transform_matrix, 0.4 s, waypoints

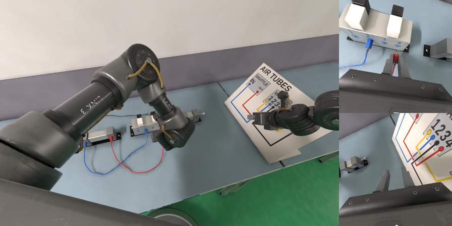R 592 -276 177, 64 17 -75, 26 -97 0, 32. L 510 136 51, 57 29 -77, 44 -90 0, 14. Base. Head 12 50. Camera 126 15 671, 64 13 -76, 20 -98 0
right matrix: 0.727 0.256 0.637 0.592 0.192 -0.967 0.169 -0.276 0.659 -0.001 -0.752 0.177; gripper: 0.032
left matrix: 0.691 0.444 0.571 0.510 0.340 -0.896 0.285 0.136 0.638 -0.003 -0.770 0.051; gripper: 0.014
base: 0.000 0.000 0.000
head: 0.201 0.864

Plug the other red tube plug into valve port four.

left matrix: 0.682 0.451 0.575 0.521 0.345 -0.892 0.291 0.141 0.645 -0.001 -0.765 0.051; gripper: 0.000
head: 0.200 0.864
